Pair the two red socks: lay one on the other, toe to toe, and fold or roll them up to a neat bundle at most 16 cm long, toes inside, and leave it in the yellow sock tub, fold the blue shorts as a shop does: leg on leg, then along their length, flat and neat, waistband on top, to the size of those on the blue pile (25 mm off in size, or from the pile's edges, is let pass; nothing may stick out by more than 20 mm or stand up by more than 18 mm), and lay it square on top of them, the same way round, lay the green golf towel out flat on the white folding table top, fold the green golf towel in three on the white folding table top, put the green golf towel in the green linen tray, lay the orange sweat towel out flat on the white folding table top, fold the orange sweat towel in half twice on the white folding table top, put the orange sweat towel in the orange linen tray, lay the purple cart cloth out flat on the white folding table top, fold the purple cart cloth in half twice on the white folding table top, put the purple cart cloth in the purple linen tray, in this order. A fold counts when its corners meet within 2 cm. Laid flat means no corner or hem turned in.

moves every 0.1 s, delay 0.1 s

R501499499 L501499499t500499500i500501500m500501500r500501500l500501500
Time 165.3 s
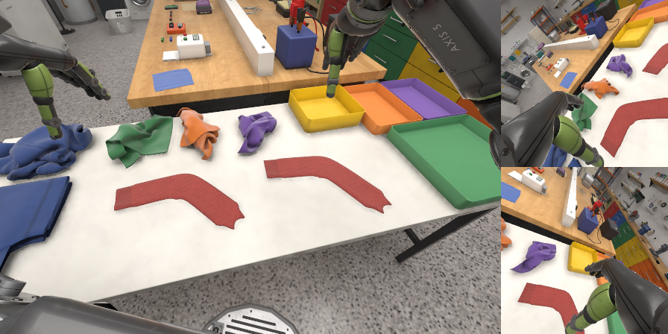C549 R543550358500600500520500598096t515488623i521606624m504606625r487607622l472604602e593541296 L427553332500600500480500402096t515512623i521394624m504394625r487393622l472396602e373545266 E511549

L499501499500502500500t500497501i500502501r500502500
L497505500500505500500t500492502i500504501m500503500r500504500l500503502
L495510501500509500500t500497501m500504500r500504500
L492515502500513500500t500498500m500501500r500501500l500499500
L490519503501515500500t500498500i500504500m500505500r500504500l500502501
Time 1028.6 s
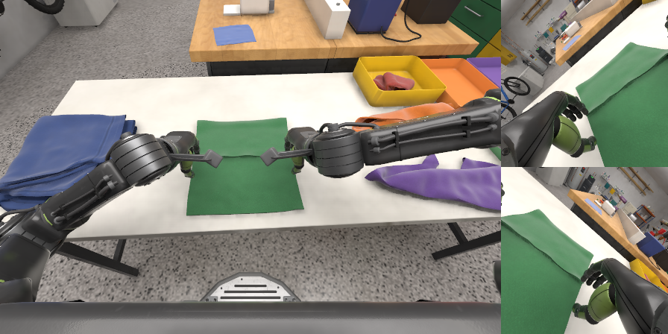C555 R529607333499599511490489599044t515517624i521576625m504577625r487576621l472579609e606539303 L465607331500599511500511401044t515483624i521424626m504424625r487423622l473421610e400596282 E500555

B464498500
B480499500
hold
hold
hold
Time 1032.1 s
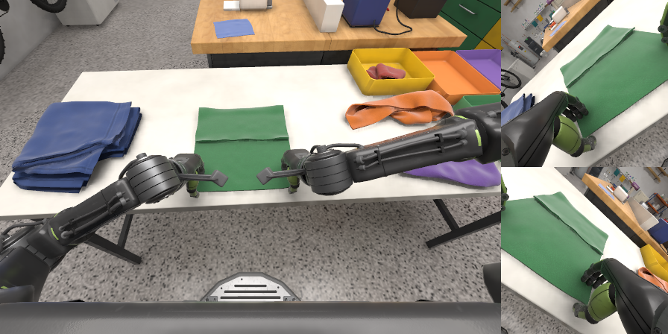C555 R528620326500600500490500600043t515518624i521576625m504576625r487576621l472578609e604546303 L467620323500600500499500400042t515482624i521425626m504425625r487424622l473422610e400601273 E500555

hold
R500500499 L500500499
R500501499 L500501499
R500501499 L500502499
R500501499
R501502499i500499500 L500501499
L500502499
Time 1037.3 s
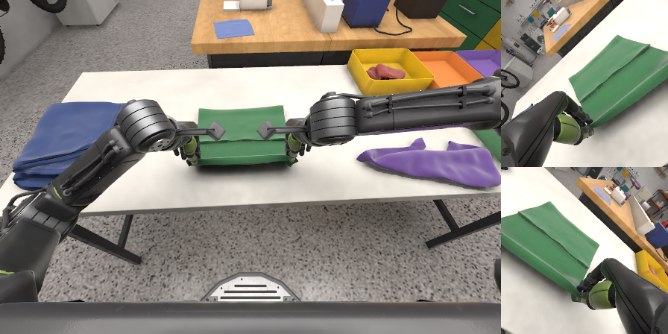C555 R529604338501600496491504599000t516537626i522552626m504553626r487547622l472549609e604536301 L466605335500600495499495400001t516465626i522449626m504448625r487453622l472451609e405593286 E500555

R499491512 L499491511
R500495508 L499494507
R500497504500500500500 L500496504
hold
L500499499
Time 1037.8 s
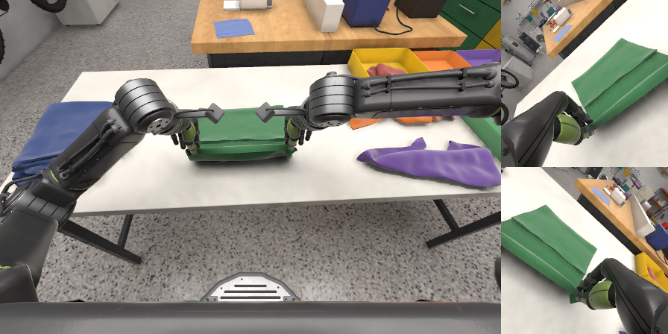C555 R528601343501600495490505599000t516537626i522552626m504553626r487547622l472549609e603535301 L466601340500600494499494400001t516465626i522449626m504448625r487453622l472451609e405589290 E500555

hold
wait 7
R500496504 L499496504
R500493509499500500500 L499493509499500500500
R500491515 L499491515
R500491519498500500500 L499490519499501500500
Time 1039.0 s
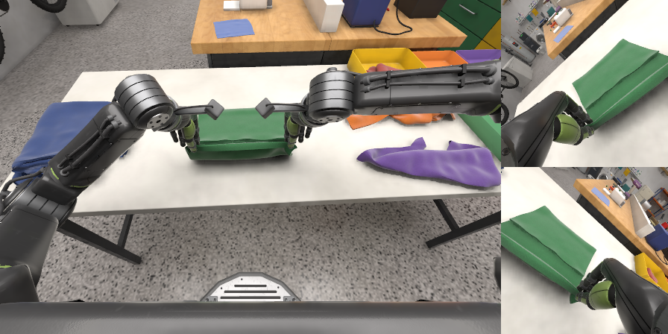C555 R528600345501600494491506599000t516537626i522552626m504553626r487547622l472549609e603534302 L466600342500600494500494400001t516465626i522449626m504448625r487453622l472451609e405588292 E500555

R499491522498500500500e492494504 L498490522498500500500
R499492523498500500500e491495505 L498492523498500500500
R499494524e490498506 L498494523499500500500
R499496524499500500500 L498496524499500500500
R499499524498500500500 L498499524498500500500
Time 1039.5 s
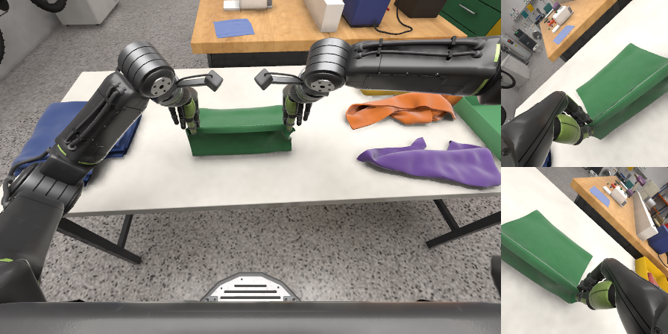C555 R528596357501600490491510599000t516537626i522552626m504553626r487547622l472549609e598532304 L465596354500600490499490400001t516465626i522449626m504448625r487453622l472451609e409583297 E500555

R499502525498500500500 L499501524
R500505526498500500500 L499505525499500500500
R500507525 L499506525498500500500
R500508524499500500500 L498508524
R500509523498500500500 L499509523499500500500
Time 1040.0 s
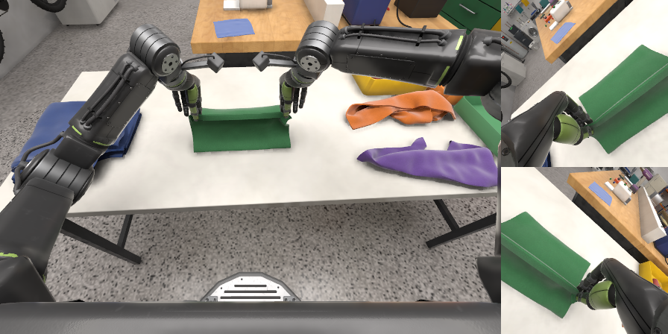C555 R527599372501599486490514599000t516537626i522552626m504553626r487547622l472549609e589536309 L464598369500599485499485401001t516465626i522449626m504449625r487453622l472451609e416579303 E500555

R499510522e481507509 L499510522498500501500
R499511522499500499500 L499511522
R499512521499500499500 L499513521499500500500
R499514519499500500500 L498515520499500500500
R499517518499500500500 L499517519499500500500
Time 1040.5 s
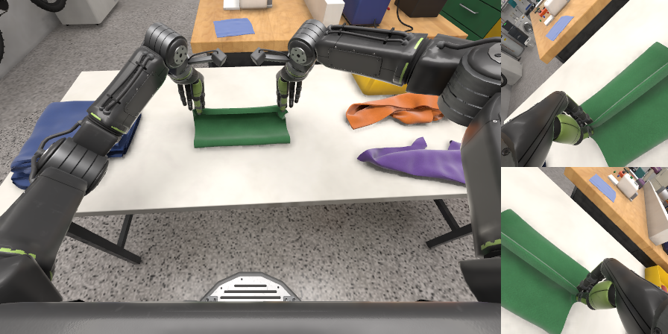C555 R526604383502598482490518598000t516537626i522552626m504553626r487547622l472549609e581540313 L464604381499598482499482402001t516465626i522449626m504449625r487453622l472451609e422577306 E500555

R500517517 L499517517
R500515514 L499516513
R500513510 L499514510
R500510506 L499510506
R500506503 L500506503
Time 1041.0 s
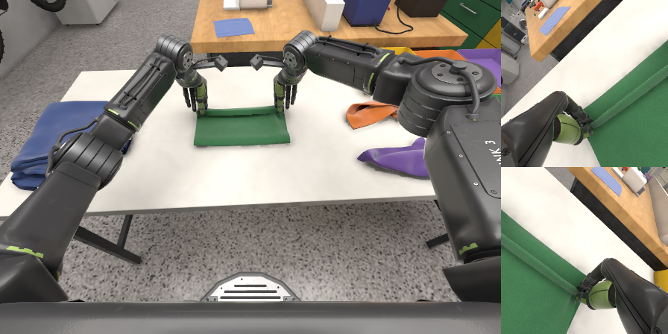C555 R526614392502598481490519598000t516537626i522552626m504553626r487547622l472549609e572548315 L463614389500598480499480402001t516465626i522449626m504449625r487453622l472451609e428577308 E500555

R501503501 L500503501
hold
hold
hold
R500498500501500500500t501519493i499491496m500496498r500501500l500501500 L500498500502500500500t500481493i498509496
R500498501503500500500t500512496i499496498m500499499r500504500l500504500 L500498501503500500500t499488496i498503498m500500499r500496500l500496500
